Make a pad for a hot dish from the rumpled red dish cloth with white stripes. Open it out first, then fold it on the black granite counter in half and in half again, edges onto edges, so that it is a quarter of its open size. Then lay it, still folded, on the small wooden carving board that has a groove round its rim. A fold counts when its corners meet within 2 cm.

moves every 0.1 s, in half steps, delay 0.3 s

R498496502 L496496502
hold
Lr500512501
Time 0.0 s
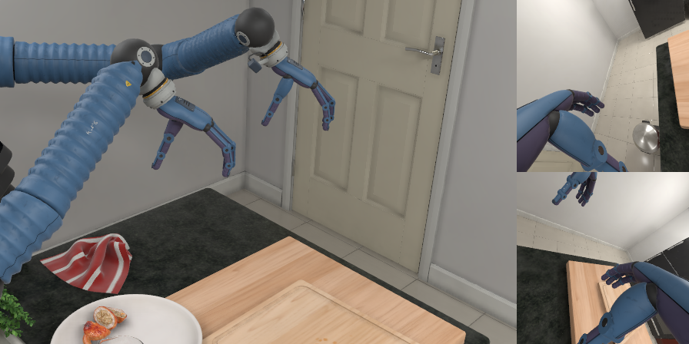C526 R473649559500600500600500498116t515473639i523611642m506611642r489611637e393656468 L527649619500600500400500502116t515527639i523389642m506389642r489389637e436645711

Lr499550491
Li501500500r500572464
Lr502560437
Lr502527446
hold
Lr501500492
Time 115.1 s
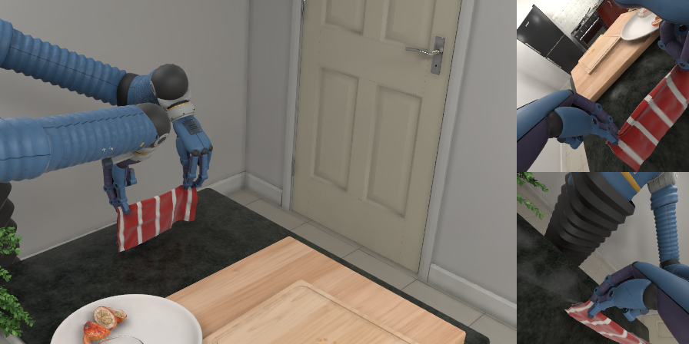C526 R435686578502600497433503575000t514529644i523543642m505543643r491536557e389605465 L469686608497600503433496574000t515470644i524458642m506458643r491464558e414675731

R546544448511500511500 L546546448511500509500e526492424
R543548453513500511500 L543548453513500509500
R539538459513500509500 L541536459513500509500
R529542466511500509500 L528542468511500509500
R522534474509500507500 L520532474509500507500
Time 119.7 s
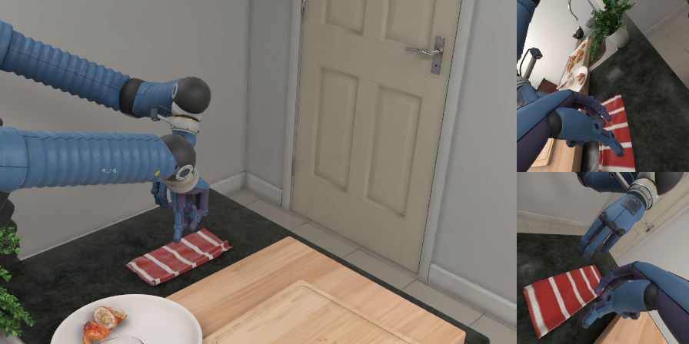C526 R469688563493600501539502592041t515514644i524570642m506570642r491531570e381598460 L458688597506600498539499592042t515487644i524430642m506430642r491468570e418675722

R511496515502524502500e513500511 L485494491498524496500
R505496510500514502500e508506505 L492496497500514498500
R500496504500506500500e506508504 L496498500500506500500
hold
hold
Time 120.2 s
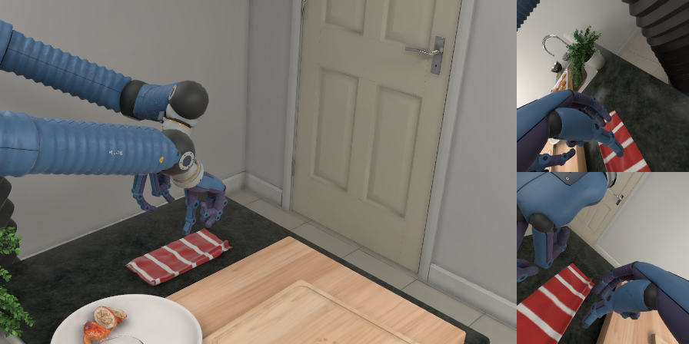C526 R475688568490599508571502571041t515514644i524570642m506570642r491531570e385593464 L452687592510599492571499570042t515487644i524430642m506430642r491468570e420673715

L496496502
R494502504 L498502500
R492512507 L504514496
R489532511 L509532487
R485552513498498498500 L514552479502498500500
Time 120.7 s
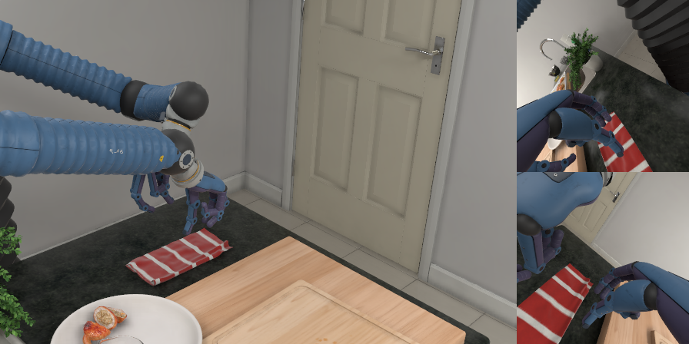C526 R475688568490599508572502570041t515514644i524570642m506570642r491531570e385593464 L452687592509599492572499569042t515487644i524430642m506430642r491468570e420673715

R481564513e516546505 L518564475
R481568513498500498500e516552505 L518566475502498498500
R483562511 L514562479
R487550511 L507550487502500498500
R492536507 L504534498
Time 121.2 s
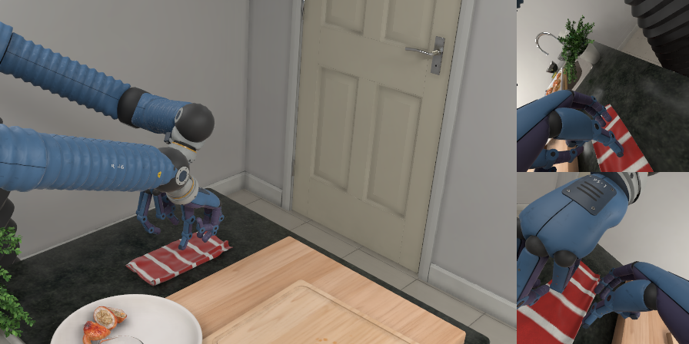C526 R472700571490599507571502570041t515514644i524570642m506570642r491531570e387598464 L456700587509599494571498570042t515487644i524430642m506430642r491468570e419677710

R496522504 L500520502
R498508502 L498510502
hold
R496500502 L498502502
Rm500500501
